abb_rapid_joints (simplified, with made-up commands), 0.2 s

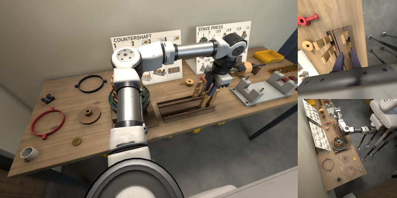R joints 2 101 86 96 79 93 -8, 575 -408 983, 0 0 -100, -100 1 0, 22. Torso joints 629. Base. Camera 245 -21 1417, 63 -17 -76, -26 -96 0
MoveAbsJ [1.9,100.9,85.7,95.6,78.8,93.1,-7.6], v10, fine, tool0;
g_MoveTo 21.9;
Set_torso [629.2];
Set_base [0.0,0.0,0.0];

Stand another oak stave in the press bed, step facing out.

MoveAbsJ [1.9,100.4,86.3,96.0,79.3,92.6,-7.9], v40, fine, tool0;
Set_base [0.1,0.1,0.0];
